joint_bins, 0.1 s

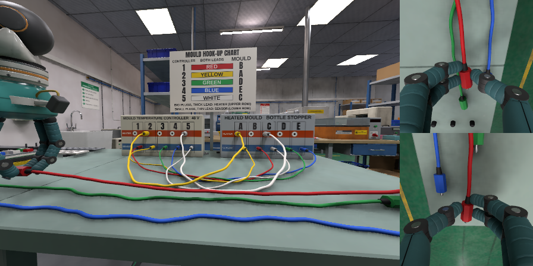R joints 97 110 -65 130 101 -85 43, 383 -369 49, 0 -8 -100, 100 5 0, 10, tips 0 -13 145, 12 13 146, -12 15 147. L joints 100 103 -64 130 100 -88 47, 397 338 51, 1 8 -100, -100 10 0, 10, tips 0 14 145, 12 -13 146, -12 -14 147. Torso joints 354. Base. Camera 182 6 123, 100 6 -5, 6 -100 0

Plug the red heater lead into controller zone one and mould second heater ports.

130 124 130 125 129 124 126 0 128 128 128 128 128 128 128 128 128 129 126 129 124 129 125 123 0 128 128 128 128 128 128 128 128 128 128 128 128 128
